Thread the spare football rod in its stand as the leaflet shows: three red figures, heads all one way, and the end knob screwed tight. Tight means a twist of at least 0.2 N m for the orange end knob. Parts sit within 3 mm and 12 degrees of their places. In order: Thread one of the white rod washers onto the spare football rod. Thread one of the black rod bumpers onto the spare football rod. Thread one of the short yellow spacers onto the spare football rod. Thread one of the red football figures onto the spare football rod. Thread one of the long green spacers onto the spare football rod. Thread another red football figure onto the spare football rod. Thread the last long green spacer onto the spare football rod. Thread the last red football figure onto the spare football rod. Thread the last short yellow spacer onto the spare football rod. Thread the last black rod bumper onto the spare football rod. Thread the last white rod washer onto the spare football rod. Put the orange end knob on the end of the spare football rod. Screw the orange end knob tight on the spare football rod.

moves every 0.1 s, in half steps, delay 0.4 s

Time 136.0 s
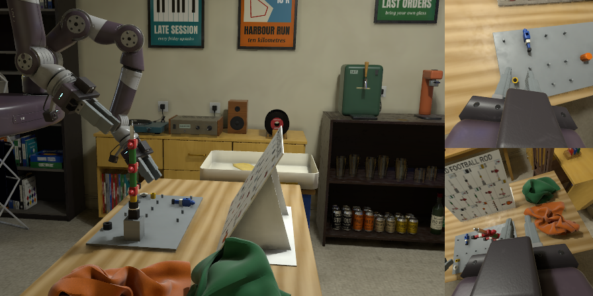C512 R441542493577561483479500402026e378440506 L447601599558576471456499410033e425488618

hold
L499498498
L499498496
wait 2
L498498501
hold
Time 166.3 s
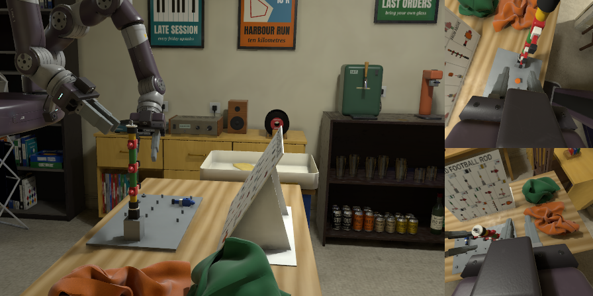C512 R441542493577561484479500402026e378440506 L450572538500576435400500499041e421463585

L479560476
L483534480
L490516488
L495506494
hold
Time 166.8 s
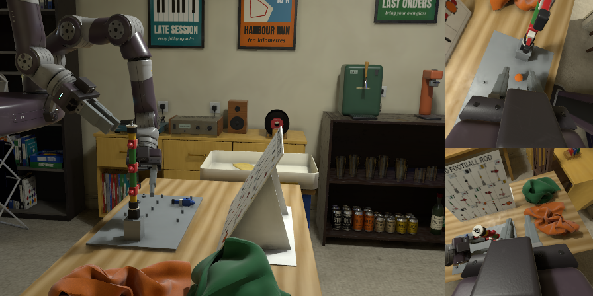C512 R441542493577561483479500402026e377440506 L447596538503576436400499494041e429484582

hold
hold
L498518501
L498538504
L498550504
L500552503502498499500
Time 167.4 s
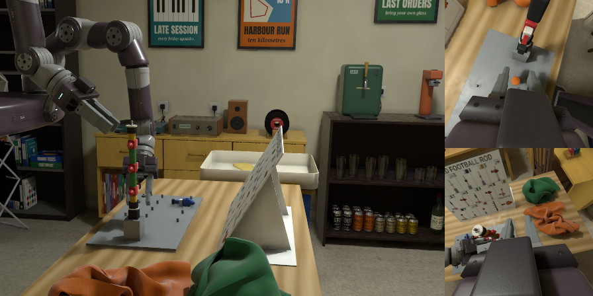C512 R441542493577561483479500402026e377440506 L446600536504576436400500493041e429488579

L498542501
L498526501
L498510501499500498500
L498504501
hold
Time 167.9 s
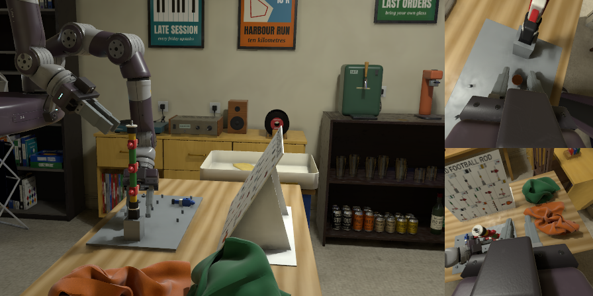C512 R441542493577561483479500402026e377440506 L446610536504577436400500493041e430498579

hold
L498498501500500500478
hold
hold
hold
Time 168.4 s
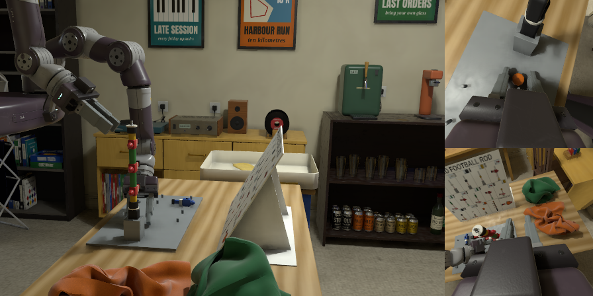C512 R441542493577561483479500402026e377440506 L446614536505576436400500493041e431502578

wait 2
L498478501500500500490
L498456501
L497430500
L497408500
L496394501
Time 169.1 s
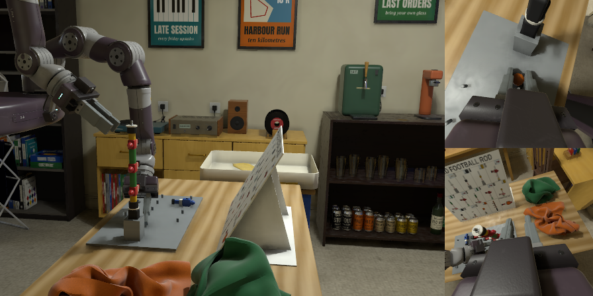C512 R441542493577561483479500402026e377440506 L446614536505577436400500493025e431502579

L497390500
L499392498
L499392498
L499392496498506501500
L499390493500510500500
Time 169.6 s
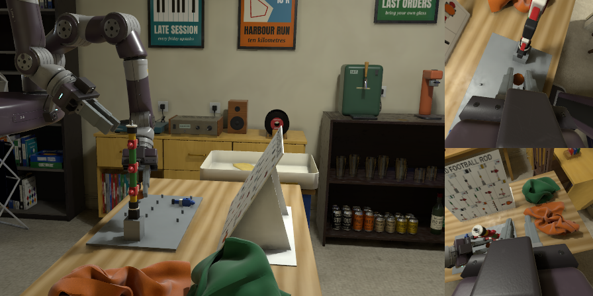C512 R441542493577561483479500402026e377440506 L446591536505577436400501492025e427483580

L501392492501512502500
L502392490500512503500
L504392489498514501500
L502396487500514500500
L501412473500514500500
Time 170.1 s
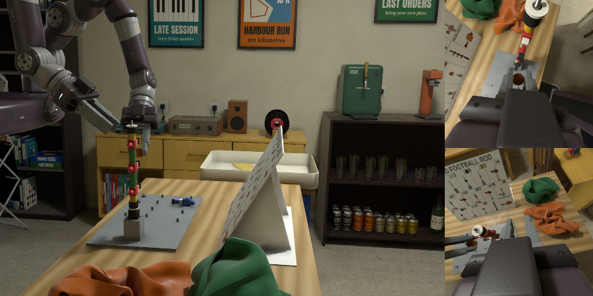C512 R441542493577561483479500402026e377440506 L446562535503577436400501497025e417458583

L497434457500512500500
L496464443498508501500
L493492437
L494508447
L494512463
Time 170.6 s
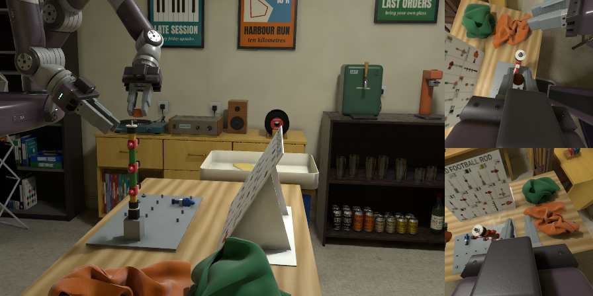C512 R441542493577561483479500402026e377440506 L448536529495577436400501508025e405444587

L496508480
L495502491
hold
hold
hold
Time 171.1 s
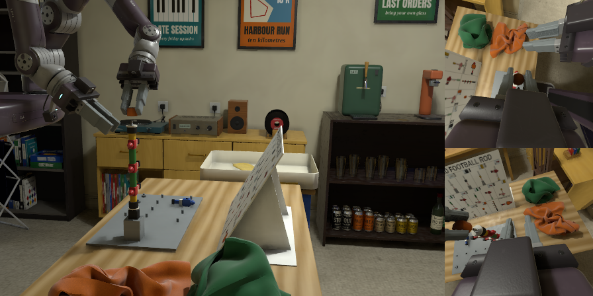C512 R441542493577561483479500402026e377440507 L447536516493577436401500511025e405446580

L498502501
L498506501
L497508500
L497510500
L497510500
L498510501
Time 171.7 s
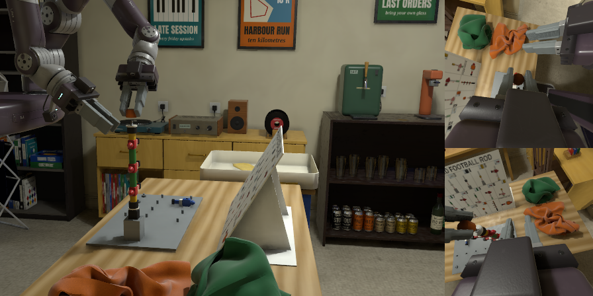C512 R441542493577561483479500402026e377440506 L446537515493576436401500511025e405447579

L497510503
hold
hold
hold
L498500501500500500516
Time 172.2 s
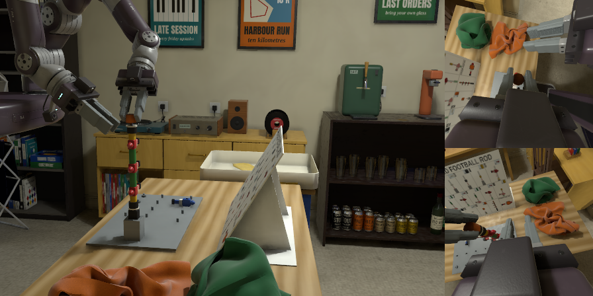C512 R441542493577561483479500402026e377440506 L446540515493576436401500511025e407448578

hold
hold
hold
hold
hold
R497496503 L497496503
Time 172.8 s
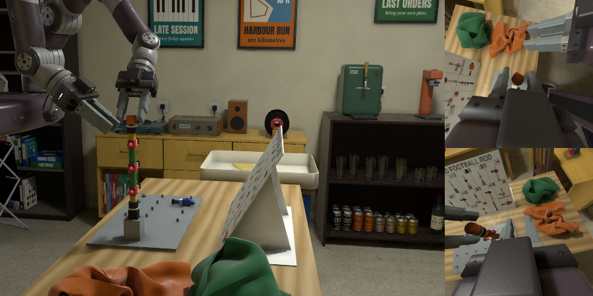C512 R441542493577561483479500402026e377440506 L446540515493576436401500511041e407449578

R497486503e504486499 L497486503e498488501
R498472501e506472498 L498472501e500476500
R498468501e506468498 L498468501e500470500
R498476501e504476499 L497476503e500478500
R498488501 Le498490501
L498496501
hold
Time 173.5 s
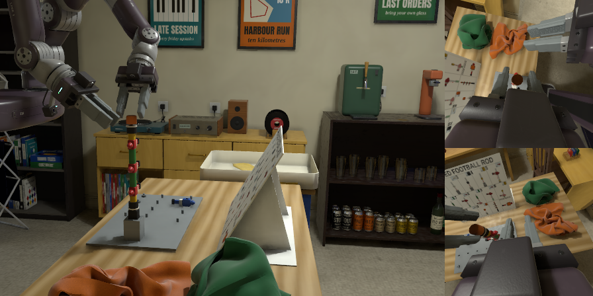C512 R441538493577561484479500402026e378437506 L446536515494576436401500511041e407446578

hold
R499496508502498506520 L499494520
R502492514505498512500 L503490543500500500529
R506486522507496520500 L506484569
R508484530509494529500 L508480591
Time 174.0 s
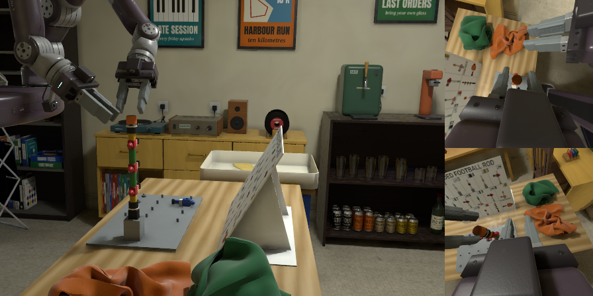C512 R441536493577561483479500402026e378434506 L446534515493576436401500511041e407443578

R507484536509494535500 L510480603
R507486536509494535500 L510486600
R507488536509494535500 L507490576
R508490533507496536500e524488506 L504494547e500498516
R506494534507496536500e533494508 L500496524503500500500e499496511
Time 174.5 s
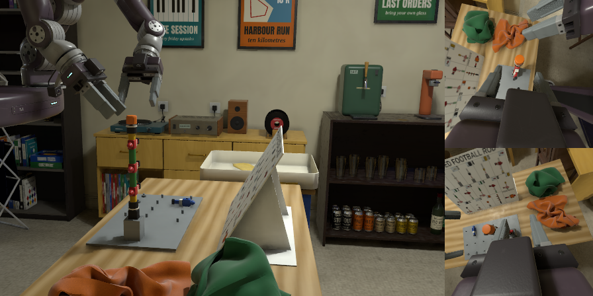C512 R442534498565575490482502402046e373430508 L448531531494576436401501510070e406439586

R503498537506494537500e520502504 L498498513e501494504
R502500536505494536500e538510510 L497498505e501498502
R500500537503496534500
R500504537502496536500
R500506534502496533500
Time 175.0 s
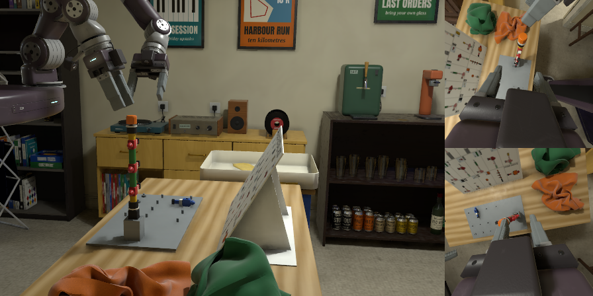C512 R445532507537593498485503401046e376426511 L450529546494577436401500510070e405437595

R500504524501496526500
R499502514500498516500
R497502508501500507500
hold
R498498501501500502500
